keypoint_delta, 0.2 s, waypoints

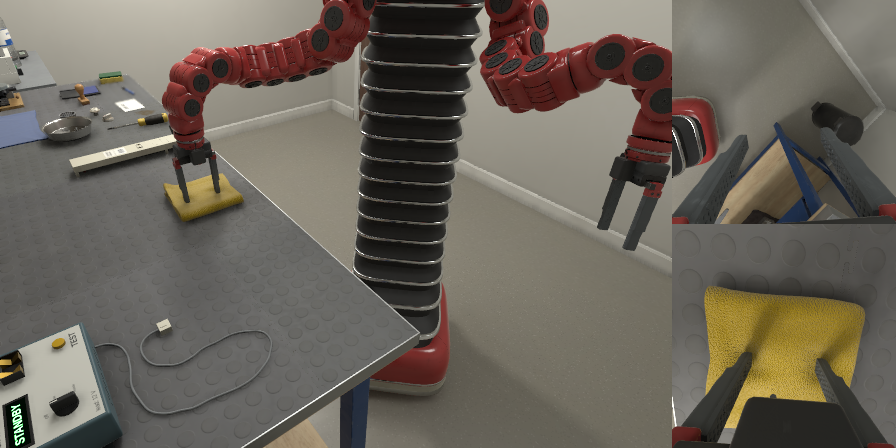R -347 569 941, 0 100 -1, -82 0 -58, 70. L 507 463 621, -10 97 -22, -8 -23 -97, 80. Camera 1496, 0 58 81, 100 0 0

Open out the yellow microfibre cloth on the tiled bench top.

R499489506496502503491496495 L500500500
